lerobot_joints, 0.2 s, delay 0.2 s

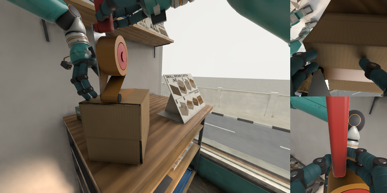R joints 67 54 -32 119 77 -41 89, 485 12 406, 42 88 -21, 90 -38 20, 15, tips 0 -16 145, 12 16 146, -12 16 146. L joints 112 40 -104 61 -41 75 13, 548 62 218, -16 -31 -94, 93 -36 -5, 69, tips 0 44 145, 12 -43 146, -12 -42 147. Torso joints 478. Base. Head -12 14. Camera 200 -20 283, 95 -20 -24, -21 -98 0
{"right_j1.pos": 66.8, "right_j2.pos": 54.0, "right_j3.pos": -31.5, "right_j4.pos": 119.1, "right_j5.pos": 76.6, "right_j6.pos": -40.6, "right_j7.pos": 89.4, "right_grip.pos": 12, "right_thumb_x.pos": 0.0, "right_thumb_y.pos": -16.4, "right_thumb_z.pos": 144.6, "right_index_x.pos": 11.5, "right_index_y.pos": 15.9, "right_index_z.pos": 145.9, "right_middle_x.pos": -11.5, "right_middle_y.pos": 15.7, "right_middle_z.pos": 146.0, "left_j1.pos": 112.5, "left_j2.pos": 40.0, "left_j3.pos": -103.6, "left_j4.pos": 61.4, "left_j5.pos": -41.1, "left_j6.pos": 75.4, "left_j7.pos": 13.0, "left_grip.pos": 55, "left_thumb_x.pos": 0.0, "left_thumb_y.pos": 43.6, "left_thumb_z.pos": 145.0, "left_index_x.pos": 11.5, "left_index_y.pos": -43.5, "left_index_z.pos": 146.3, "left_middle_x.pos": -11.5, "left_middle_y.pos": -42.5, "left_middle_z.pos": 146.6, "t1.pos": 478.4, "forward.pos": 0.0, "left.pos": 0.0, "turn_left.pos": 0.0, "pan.pos": -12.0, "tilt.pos": 14.1}

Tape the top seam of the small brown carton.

{"right_j1.pos": 67.5, "right_j2.pos": 53.0, "right_j3.pos": -32.1, "right_j4.pos": 116.4, "right_j5.pos": 80.2, "right_j6.pos": -40.1, "right_j7.pos": 84.5, "right_grip.pos": 1, "right_thumb_x.pos": 0.0, "right_thumb_y.pos": 8.4, "right_thumb_z.pos": 132.3, "right_index_x.pos": 11.5, "right_index_y.pos": -7.3, "right_index_z.pos": 135.1, "right_middle_x.pos": -11.5, "right_middle_y.pos": -5.2, "right_middle_z.pos": 136.8, "left_j1.pos": 112.2, "left_j2.pos": 40.3, "left_j3.pos": -103.8, "left_j4.pos": 60.6, "left_j5.pos": -41.1, "left_j6.pos": 75.3, "left_j7.pos": 13.5, "left_grip.pos": 55, "left_thumb_x.pos": 0.0, "left_thumb_y.pos": 43.7, "left_thumb_z.pos": 145.0, "left_index_x.pos": 11.5, "left_index_y.pos": -42.5, "left_index_z.pos": 146.3, "left_middle_x.pos": -11.5, "left_middle_y.pos": -42.7, "left_middle_z.pos": 146.6, "t1.pos": 478.4, "forward.pos": -6.3, "left.pos": 7.5, "turn_left.pos": -1.3, "pan.pos": -11.9, "tilt.pos": 14.1}
